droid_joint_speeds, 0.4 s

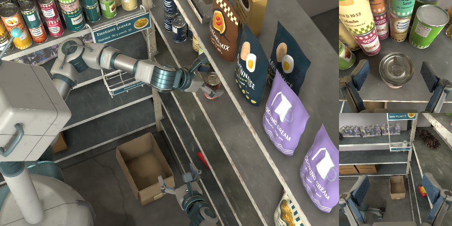R joints 126 34 -133 118 -137 -21 50, 431 46 995, 0 94 -35, 100 0 1, 96. L joints 108 53 -91 104 -126 64 59, 668 265 1067, 82 0 -58, 0 -100 0, 94. Torso joints 279. Base. Camera 211 -530 2419, 17 47 -86, 92 -39 -3

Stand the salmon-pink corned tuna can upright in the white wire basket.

[0.00, 0.00, 0.00, 0.00, 0.00, 0.00, 0.00, 0.00, 0.00, 0.00, 0.01, 0.00, 0.01, 0.00, -0.01, 0.56, 0.000, 0.000, 0.000, 0.000]
